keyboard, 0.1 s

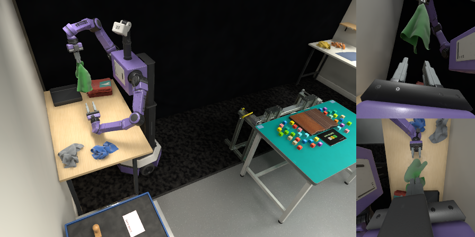R -650 862 1571, 16 97 -21, -80 0 -60, 2. L -595 1180 1479, -39 -57 72, 88 0 48, 40. Base. Camera 2219, 5 65 76, 100 -8 0

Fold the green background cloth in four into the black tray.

L> a6 r5 w11 i2 j1
